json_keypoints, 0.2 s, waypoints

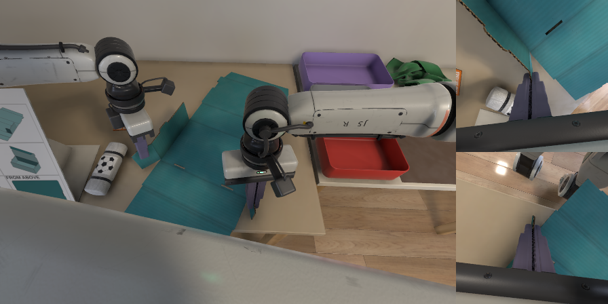R 303 -10 69, -16 -5 -99, -32 95 0, 2. L 378 300 69, -13 12 -98, -70 -71 1, 2. Base. Head 12 58. Camera 137 14 542, 52 11 -85, 21 -98 0
{"right": {"points": [322.6, -4.1, 187.2, 306.7, -21.0, 68.9, 299.5, 0.1, 68.9]}, "left": {"points": [393.4, 285.5, 187.6, 370.1, 292.1, 69.5, 385.4, 307.7, 69.4]}, "base": [0.0, 0.0, 0.000], "head": [0.208, 1.012]}

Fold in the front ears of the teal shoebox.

{"right": {"points": [322.2, -3.8, 187.2, 305.4, -20.7, 68.9, 299.3, 2.7, 68.9]}, "left": {"points": [392.5, 285.1, 187.6, 368.6, 289.5, 69.5, 384.3, 307.5, 69.5]}, "base": [0.7, -0.1, 0.000], "head": [0.215, 1.009]}
